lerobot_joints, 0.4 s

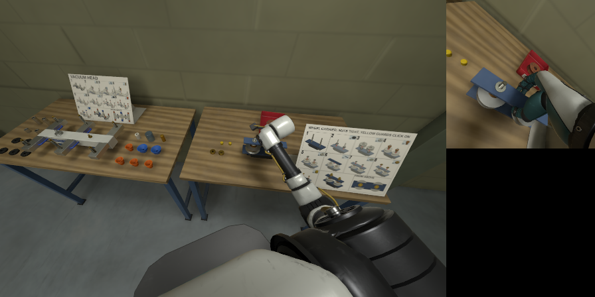R joints 8 31 103 12 -79 35, 473 -433 111, 0 1 -100, 87 -50 0, 35, tips 15 21 124, 23 71 125, 6 71 126, -10 43 56, -22 42 51. Torso joints 443. Base. Head -22 50. Camera 64 -35 692, 59 -24 -77, -37 -93 0
{"j1.pos": 8.3, "j2.pos": 31.4, "j3.pos": 103.1, "j4.pos": 11.7, "j5.pos": -79.0, "j6.pos": 35.3, "grip.pos": 36, "thumb_x.pos": 15.0, "thumb_y.pos": 20.9, "thumb_z.pos": 124.4, "index_x.pos": 23.4, "index_y.pos": 70.5, "index_z.pos": 125.2, "middle_x.pos": 6.2, "middle_y.pos": 70.7, "middle_z.pos": 126.1, "ring_x.pos": -10.2, "ring_y.pos": 42.9, "ring_z.pos": 56.0, "little_x.pos": -21.7, "little_y.pos": 41.7, "little_z.pos": 51.0, "t1.pos": 443.3, "forward.pos": 0.0, "left.pos": 0.0, "turn_left.pos": 0.0, "pan.pos": -22.0, "tilt.pos": 50.0}

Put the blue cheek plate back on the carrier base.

{"j1.pos": 8.2, "j2.pos": 31.2, "j3.pos": 102.7, "j4.pos": 11.5, "j5.pos": -78.5, "j6.pos": 35.3, "grip.pos": 21, "thumb_x.pos": 16.3, "thumb_y.pos": 42.0, "thumb_z.pos": 119.4, "index_x.pos": 22.3, "index_y.pos": 60.1, "index_z.pos": 122.6, "middle_x.pos": 5.8, "middle_y.pos": 59.5, "middle_z.pos": 122.6, "ring_x.pos": -10.6, "ring_y.pos": 42.4, "ring_z.pos": 56.4, "little_x.pos": -20.9, "little_y.pos": 40.8, "little_z.pos": 51.9, "t1.pos": 443.4, "forward.pos": 0.1, "left.pos": 0.1, "turn_left.pos": 0.0, "pan.pos": -22.0, "tilt.pos": 50.0}
